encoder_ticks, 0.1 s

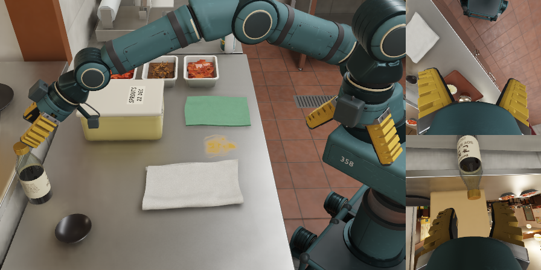R joints 18 50 -23 52 1 19 -1, 747 -607 212, 66 -41 -64, 52 85 0, 58. L joints -38 26 -1 93 -16 74 43, 463 -46 335, 0 0 -100, 0 100 0, 87. Torso joints 111. Camera 965 105 752, -55 -52 -65, -69 73 0
2257,2614,1787,2635,2061,2270,2036,58,1616,2345,2036,3107,1865,2887,2541,87,111

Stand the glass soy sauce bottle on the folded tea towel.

2263,2626,1791,2616,2062,2261,2035,56,1616,2345,2036,3107,1865,2888,2541,87,111
